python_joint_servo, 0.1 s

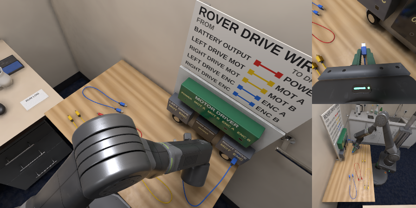R joints 95 49 81 52 52 -110, 113 -545 72, 61 -21 -76, -33 -94 0, 16. Torso joints 452. Camera -67 -296 843, 45 -30 -84, -47 -88 6
arm.servo_j([1.655, 0.850, 1.420, 0.914, 0.909, -1.920])
arm.gripper.move(0.016)
torso.move(0.452)

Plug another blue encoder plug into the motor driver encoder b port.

arm.servo_j([1.702, 0.746, 1.450, 0.902, 0.848, -1.735])
arm.gripper.move(0.000)
